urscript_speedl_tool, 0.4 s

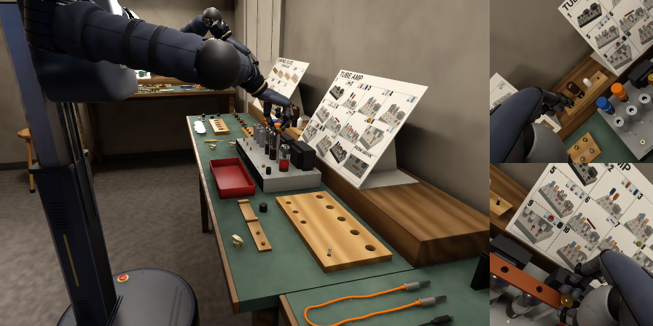R 108 270 956, 10 99 3, 98 -10 19, 12, tips 15 32 124, 24 59 125, 6 59 125, -10 41 57, -21 41 52. L -16 137 1246, 0 100 0, -100 0 -6, 96, tips 15 12 123, 21 -106 124, 4 -106 125, -13 -107 122, -28 -104 102. Base. Camera 450, 0 38 92, 100 0 0

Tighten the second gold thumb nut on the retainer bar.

speedl(in_tool([0.001, 0.000, 0.002, 0.00, -0.21, 2.06]), a=5) # right
rq_move(255) # right
set_thumb([0.000, 0.000, 0.000]) # right
set_index([0.000, 0.000, 0.000]) # right
set_middle([0.000, 0.000, 0.000]) # right
set_ring([-0.001, 0.003, -0.001]) # right
set_little([-0.001, 0.002, -0.002]) # right
speedl(in_tool([0.000, 0.000, 0.000, 0.00, 0.00, 0.00]), a=5) # left
rq_move(0) # left
set_thumb([0.000, 0.000, 0.000]) # left
set_index([0.000, 0.000, 0.000]) # left
set_middle([0.000, 0.000, 0.000]) # left
set_ring([0.000, 0.000, 0.000]) # left
set_little([0.000, 0.000, 0.000]) # left
set_base([0.000, 0.000, 0.000])
